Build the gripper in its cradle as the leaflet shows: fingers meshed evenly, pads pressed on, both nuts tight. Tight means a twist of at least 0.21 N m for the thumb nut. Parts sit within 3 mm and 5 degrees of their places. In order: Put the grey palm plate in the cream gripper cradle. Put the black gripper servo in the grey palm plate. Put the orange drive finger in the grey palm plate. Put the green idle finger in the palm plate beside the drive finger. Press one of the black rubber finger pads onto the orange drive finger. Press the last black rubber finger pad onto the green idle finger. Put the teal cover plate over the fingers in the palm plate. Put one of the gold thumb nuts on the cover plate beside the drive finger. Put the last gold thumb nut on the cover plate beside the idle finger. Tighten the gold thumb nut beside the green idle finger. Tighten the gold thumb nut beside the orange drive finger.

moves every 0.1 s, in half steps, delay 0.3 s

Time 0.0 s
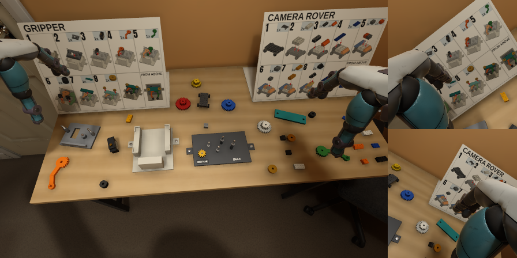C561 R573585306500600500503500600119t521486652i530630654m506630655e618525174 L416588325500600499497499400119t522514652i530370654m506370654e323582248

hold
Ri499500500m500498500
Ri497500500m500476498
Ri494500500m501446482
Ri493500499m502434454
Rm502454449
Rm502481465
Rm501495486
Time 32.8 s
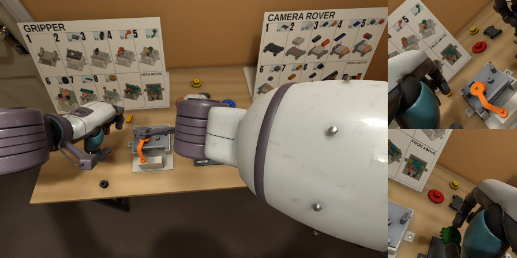C561 R500618317500600501514499599017t525531634i526582636m509556579e584515231 L446615307498600500474499403034t523480639i523404641m509445593e329553249

R490504503499514498500e491526526 L491498492499516498500
hold
hold
R500500500
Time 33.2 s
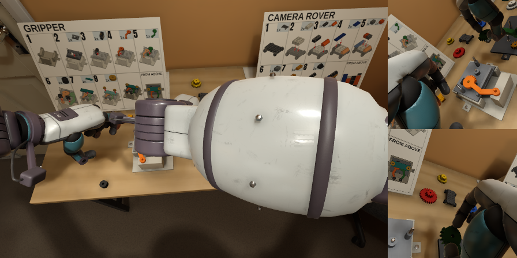C561 R494620319500600502539498592017t525531634i526582636m509556579e580525243 L442613303499600500447499415034t523480639i523404641m509445593e319557241

hold
B500503500
B500511500
B500519500
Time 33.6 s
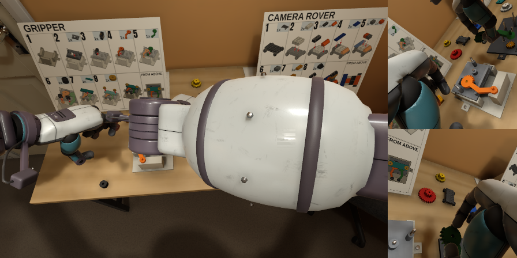C561 R494620319501600502541498591017t525531634i526582636m509556579e579526245 L441613303499600500445499417034t523480639i523404641m509445593e318557240

B500526500
B500529500
B500530500
B500527500
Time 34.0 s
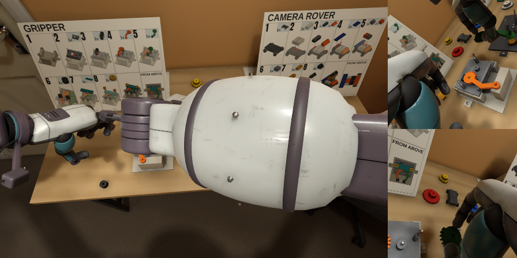C561 R490620319501600502541498591017t525531634i526582636m509556579e575526245 L438613303499600500445499417034t523480639i523404641m509445593e314557240

B500522500
B500515500
hold
hold
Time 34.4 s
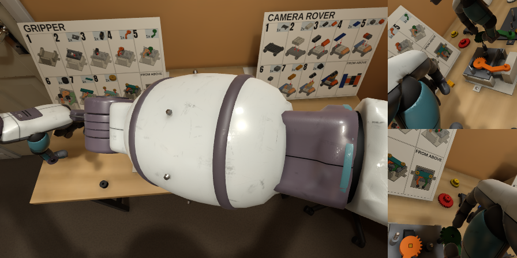C561 R475620319501600502541498591017t525531634i526582636m509556579e562526245 L423613303499600500445499416034t523480639i523404641m509445593e302557241

hold
hold
hold
hold
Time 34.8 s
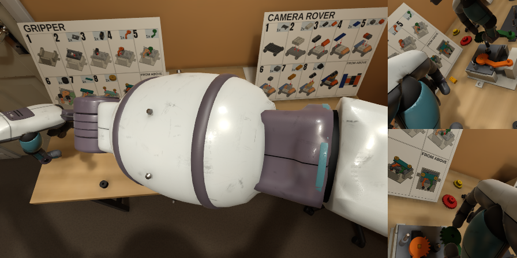C561 R473620320501600502541498591017t525531634i526582636m509556579e558526245 L421613303499600500445499416034t523480639i523404641m509445593e298557241

hold
hold
hold
R500512500e507522508
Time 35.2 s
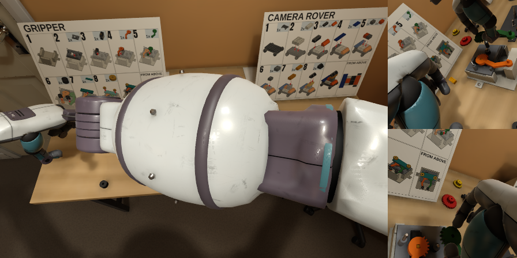C561 R473620320501600502541498591017t525531634i526582636m509556579e559526245 L421613303499600500445499416034t523480639i523404641m509445593e298557241

R498526501e516550518
R500536500500502500500e517562522
R501540502e515560521
R500534500500502500500e514552517
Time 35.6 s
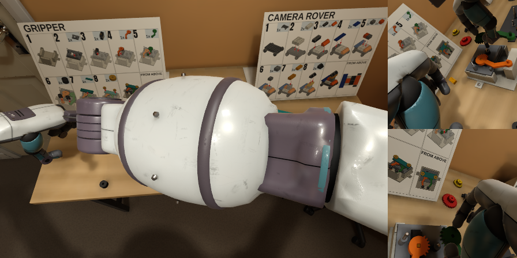C561 R473621319501600502541498591017t525531634i526582636m509556579e559527246 L421613303499600500445499416034t523480639i523404641m509445593e298557241

R500524500e508538512
R499514498
hold
R500500500
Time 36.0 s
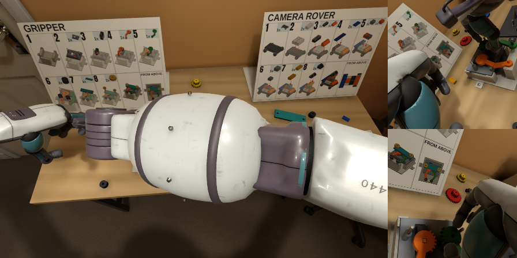C561 R473629320501600501542498591017t525531634i526582636m509556579e562540250 L421613303499600500445499416034t523480639i523404641m509445593e298557241

hold
R500500500
R500504500500502500500
R500506500
R500506500
R500506500
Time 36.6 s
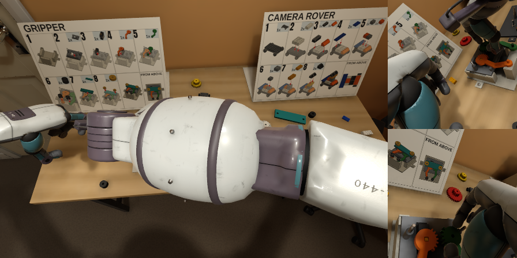C561 R473630320501600501542498591017t525531634i526582636m509556579e563542251 L421613303499600500445499416034t523480639i523404641m509445593e298557241

R499508498
R499508498
R500510500
R501510502
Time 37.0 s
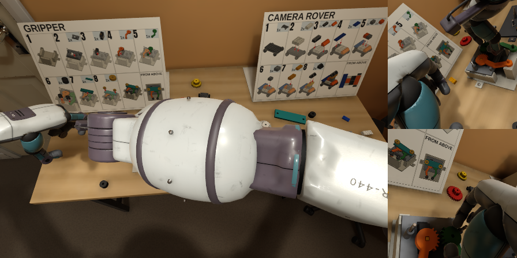C561 R473631320501600501543498590017t525531634i526582636m509556579e562542251 L421613303499600500445499416034t523480639i523404641m509445593e298557241

R500508500
R500506500
R500506500
hold
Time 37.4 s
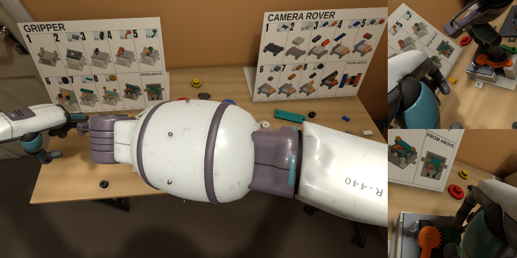C561 R473633319501600501543498590017t525531634i526582636m509556579e562543252 L421613303499600500445499416034t523480639i523404641m509445593e298557241

hold
Rt500504498i501495498
R500504500t500501500i500499500
Rt500499500i500501500
hold
R500502500t500498500i500502500
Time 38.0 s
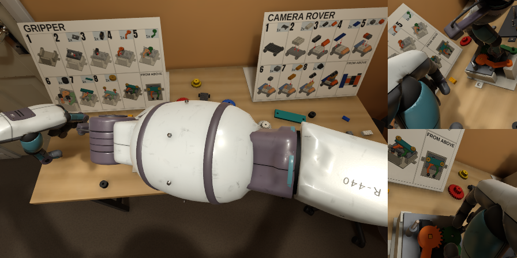C561 R473633319502600502543498590017t525531634i526582636m509556579e562543252 L421613303499600500445499416034t523480639i523404641m509445593e298557241

R500500500t500498500i500502500
R500498500t500495500i499505500m500500501
R500492500t500493501i499509499m500500503
R500478500t497491507i497511504m500499511
R500466500t497495506i498508505m500500508
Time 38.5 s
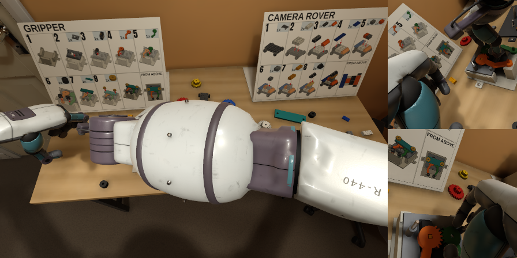C561 R473633319502600502543498590020t525529634i526584636m509556579e562543252 L421613303499600500445499416034t523480639i523404641m509445593e298557241

R507454502t498498503m500500508
R520450504499498498500m500500505e520486477 L499500498500498500500
R549460508500494500500 L504504492500490500500
R578476513498492501500t501500500i500499500 L512508484500480500500
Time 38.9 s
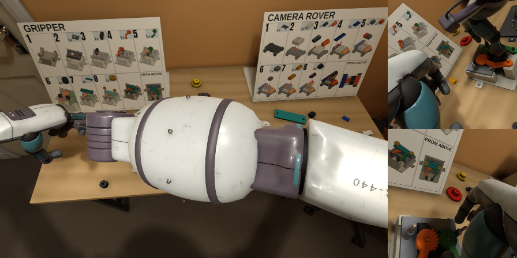C561 R473629319501600502543498590035t522520640i524596640m509555587e562541251 L421613303499600500445499416034t523480639i523404641m509445593e298557241

R604490518500490500500m500500501 L521514468502462499500
R620502521501488502500e586536425 L526520456502446499500e540476536
R626508521501486502500e584544421 L531526446500434500500e565468553
R629508523501486502500t500500499e576542420 L535528443501428502500e589468571
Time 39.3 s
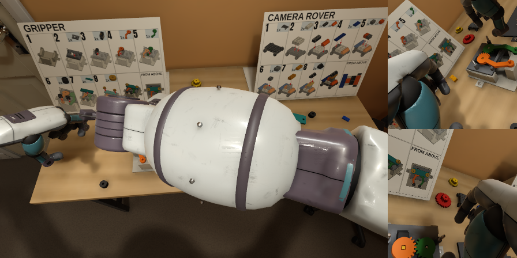C561 R482621321502600501540498592035t522520640i523596641m509555592e571539243 L422614302500600499451499413034t523480639i523404641m509445593e299557242

R629510523500486500500e566542423 L533532444503428501500e604472577
R627508523502488499500e556540426 L530538449503434501500e607480575
R624508522503488501500e549538430 L522550462501452504500e595500563
R624506522501486502500e542536434 L513560475499470504500e569518547
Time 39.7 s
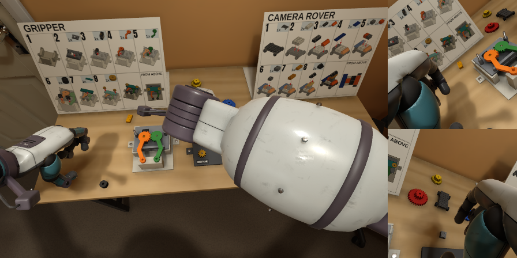C561 R505621326501600501532499595035t523520640i523596641m509555593e588547227 L427618292501600500489500401034t523480639i523404641m509445593e311552252

R626508521500486500500e535534443 L507558487499484503500e539522530
R625508524502488499500e529534451 L503548495
R624506522502488499500 L499526498
R626506521502486499500
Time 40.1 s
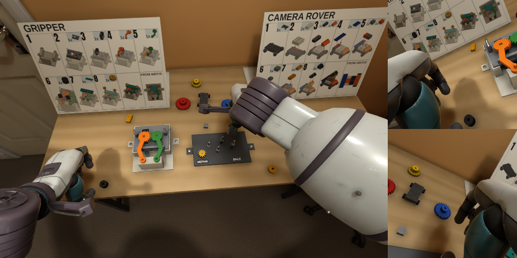C561 R532623331501600501522499598034t523520639i523596641m509555593e599555212 L433627283500600502530502405034t523480639i523404641m509445593e329552265

R626508521501486502500
R627508523501488502500 L500500500
R627508523502488499500e506520492
R624510522502486499500e503520501
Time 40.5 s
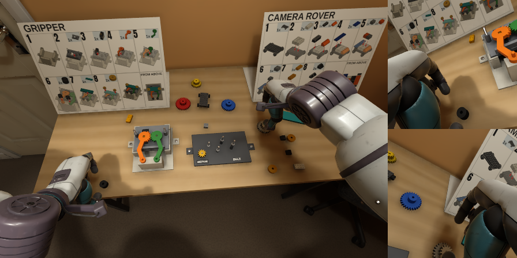C561 R563625337501600501511499599034t523520639i523596641m509555593e604561203 L433635282500600502534502406034t523480639i523404641m509445593e331555267

R622510521502486499500e499518511
R613508521502488499500
R593514517499490498500
R571520511499494498500
